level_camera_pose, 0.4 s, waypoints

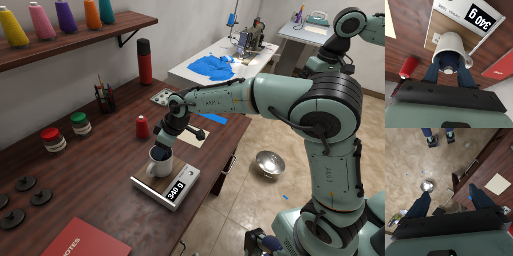R 428 335 574, 0 100 0, -97 0 -24, 94. L -57 509 428, -28 96 8, -27 0 -96, 43. Camera 662, 6 68 73, 100 -9 0
R607584393500600500403500476094 L486627357472596508473500404043

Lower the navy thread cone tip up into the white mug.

L486627357472596508473501404038
